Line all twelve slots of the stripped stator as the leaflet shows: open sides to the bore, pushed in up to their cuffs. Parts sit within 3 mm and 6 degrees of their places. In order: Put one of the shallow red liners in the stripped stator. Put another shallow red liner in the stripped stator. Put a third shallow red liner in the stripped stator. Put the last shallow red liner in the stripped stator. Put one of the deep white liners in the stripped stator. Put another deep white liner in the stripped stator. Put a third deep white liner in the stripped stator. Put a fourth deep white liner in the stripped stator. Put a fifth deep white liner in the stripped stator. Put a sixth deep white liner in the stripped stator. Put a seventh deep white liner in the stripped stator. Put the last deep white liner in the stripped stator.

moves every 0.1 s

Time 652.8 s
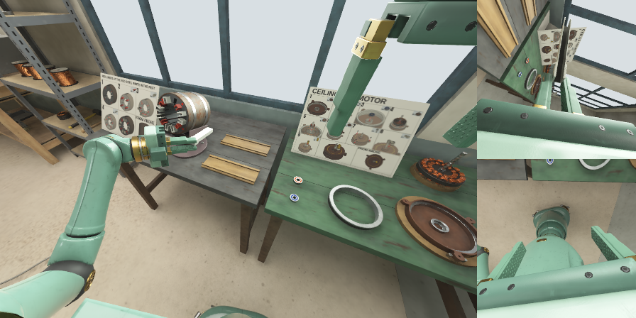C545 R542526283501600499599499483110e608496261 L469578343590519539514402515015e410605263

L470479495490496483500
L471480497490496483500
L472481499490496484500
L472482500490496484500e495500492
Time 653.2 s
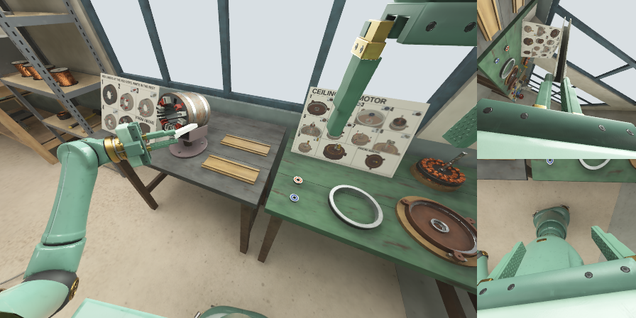C545 R542526283501600499599499483110e608496261 L456569342590503543489405530015e404604258

L473482501490495484500e498501493
L474483503490495484500
L475484505491495484500
L476485507491495484500
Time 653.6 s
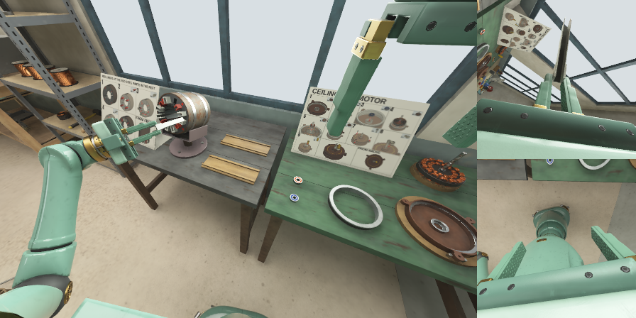C545 R542526283501600499599498483110e608496261 L446562344586489549466416541015e403604255

L477485508490494484500
L479486509490494484500
L481488511490494484500
L482489513490494484500e505503501
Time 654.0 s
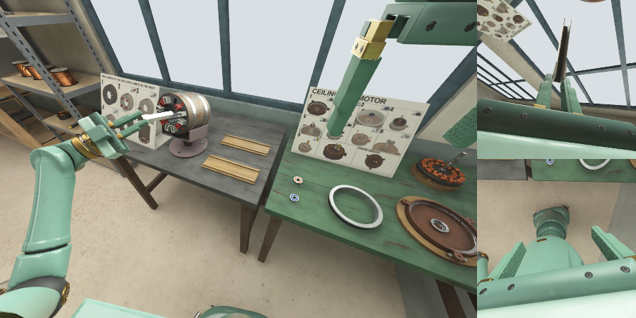C545 R542526283501600499599498483110e608496261 L437556348578478559444434550015e402604254

L483491514491493484500
L485492515492493484500
L487494516492493484500
L490495519492493484500
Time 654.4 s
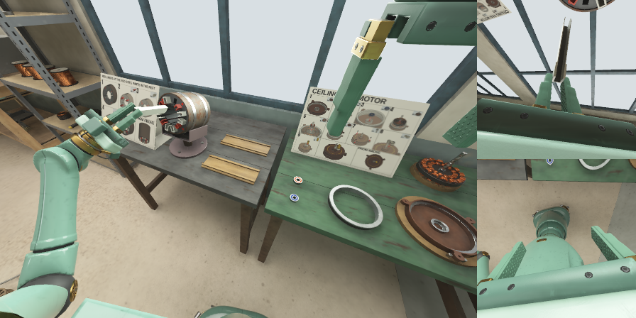C545 R542526283501600499599498483110e608496261 L431553355566469569426455550015e405605255

L491497526492493484500
L494500532493494485500
L499505535495496490500e516500523
L505507534497497495500
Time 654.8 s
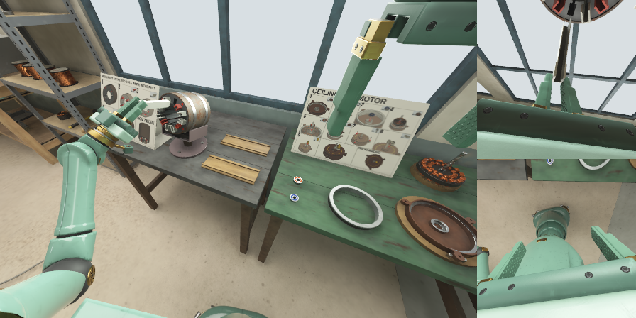C545 R542526283502600499599498483110e608496261 L430553369555465576416474548015e410606262

L507506525
L505505515
L503503506
hold
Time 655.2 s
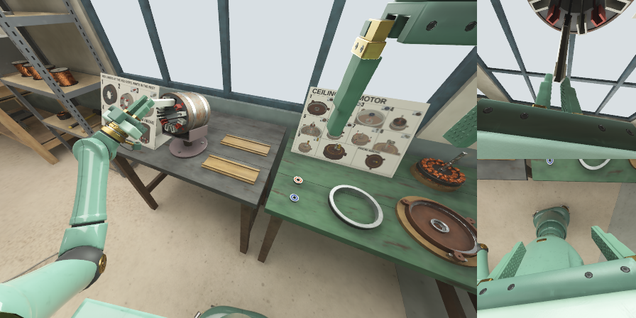C545 R542526283502600499599498483110e608496261 L432555375554465577416475547015e414605268

hold
hold
L501499502
L502500504
L502501505
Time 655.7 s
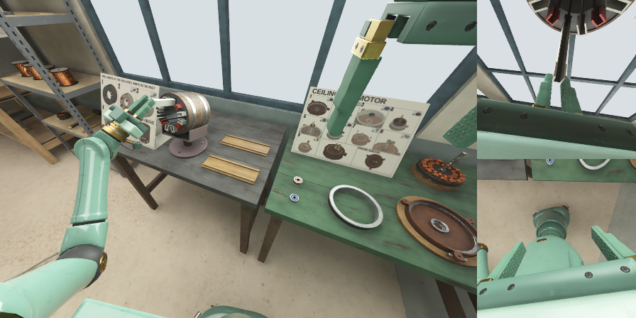C545 R542526283501600499599498483110e608496261 L432555375554465577416475547015e414605269

L502501504
L502501503
L502501503
hold
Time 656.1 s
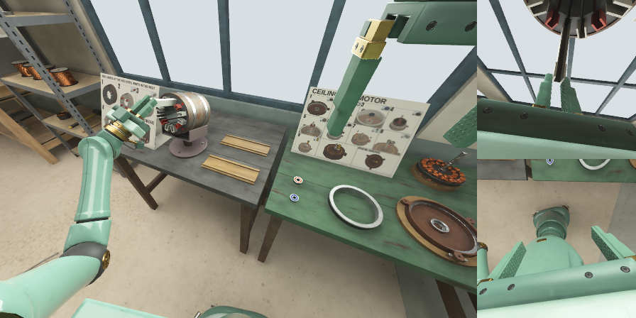C545 R542526283501600499599498483110e608496261 L433556377554465577416475547015e415604270

hold
hold
L502502505
L505504511
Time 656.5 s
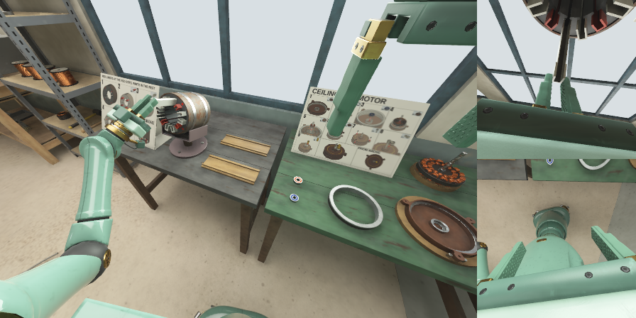C545 R542526283501600499599498483110e608496261 L433556378554465577416475547015e416604271

L509508519
L511509523
L512510525
L511510525
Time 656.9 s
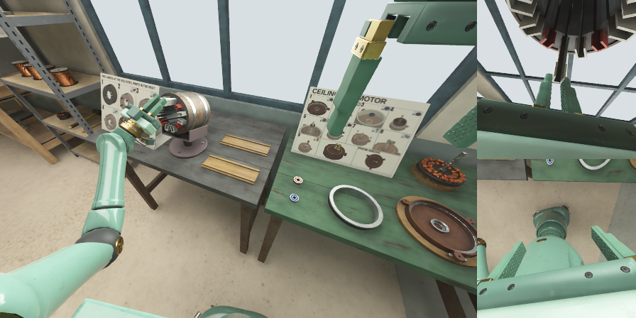C545 R542526283502600499599498483110e608496261 L437560387554465577416475547016e421602278

L510509522
L509507518
L506505513
L504504510
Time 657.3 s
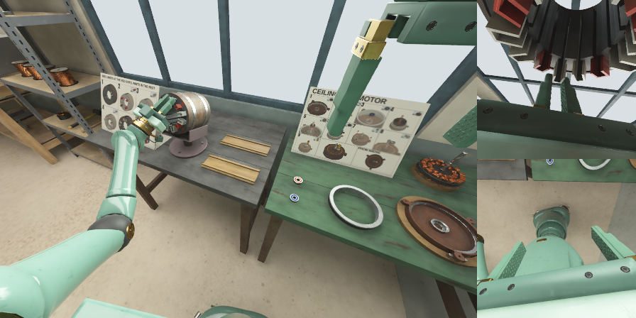C545 R542526283502600499599498483110e608496261 L441563395554465577416475547015e426599285

L502502505
L501500502500500500500
hold
hold
L501500501
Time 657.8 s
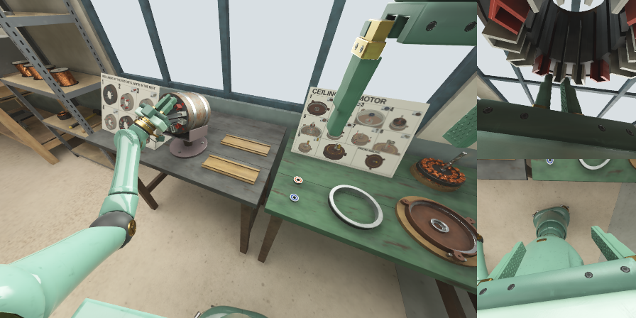C545 R542526283501600499599498483110e608496261 L441564397554465577416475548015e426598286

L500500501500500500514
L500500501500500500505
hold
hold
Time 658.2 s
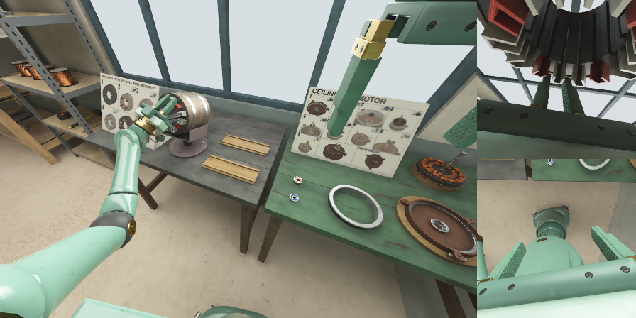C545 R542526283501600499599498483110e608496261 L441564397554465577416475548020e426598286

L500499498
L498497494
L495495489
L490491479
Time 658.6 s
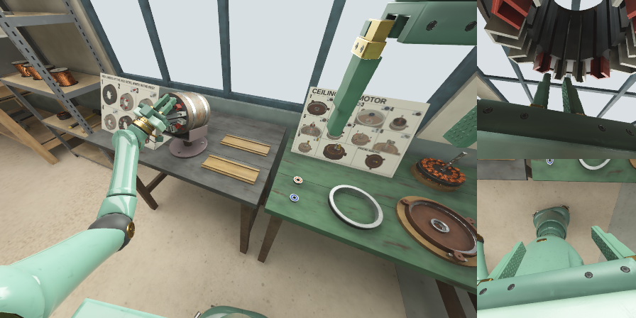C545 R542526283501600499599498483110e608496261 L441563395554465577416475548020e425599284

L487488470500500500540
L485486465500500500540e483512474
L485485464501500500532
L486485465
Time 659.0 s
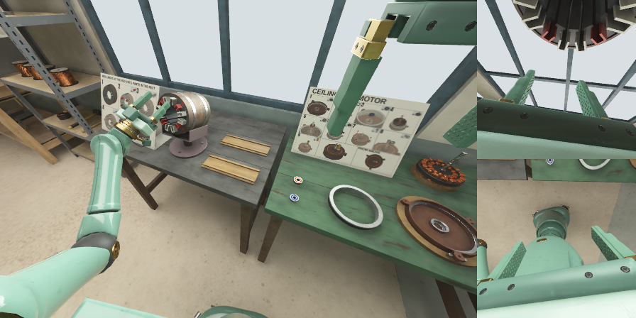C545 R542526283501600499599498483110e608496261 L435558381553465577415475547070e418604273

L486486467
L489489474500501499500
L493492484
L496496492
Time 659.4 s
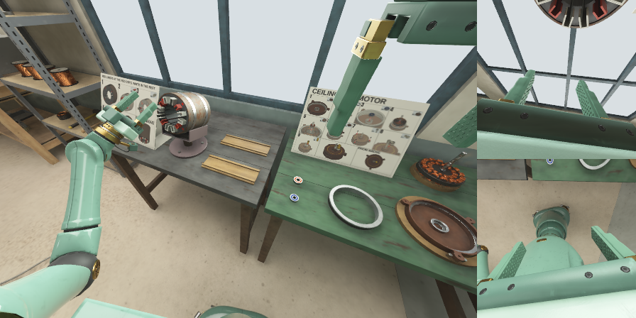C545 R542526283501600499599498483110e608496261 L430553371554465577416475548070e411605265

hold
hold
L500499500
hold
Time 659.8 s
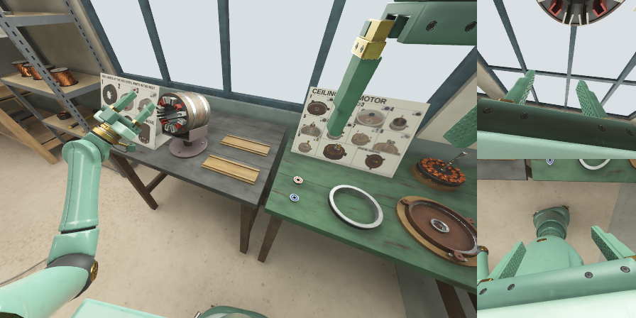C545 R542526283501600499599498483110e608496261 L430553370554465577416475548070e411605265

hold
hold
hold
hold
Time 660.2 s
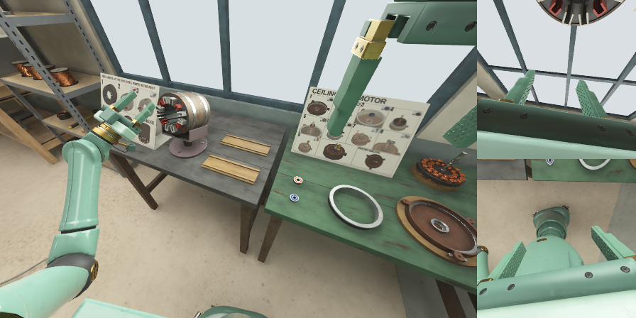C545 R542526283501600499599498483110e608496261 L430553370554465577416475548070e411605265

hold
hold
hold
hold
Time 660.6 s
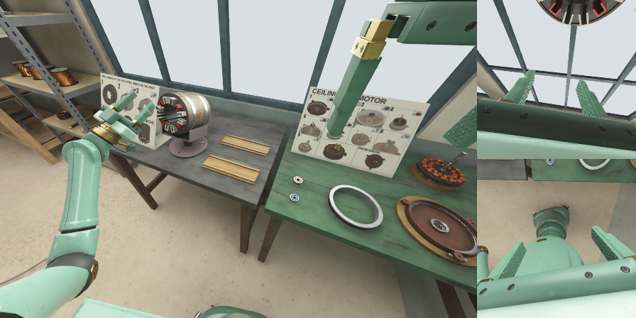C545 R542526283501600499599498483110e608496261 L430553370554465577416475548070e411605265

done
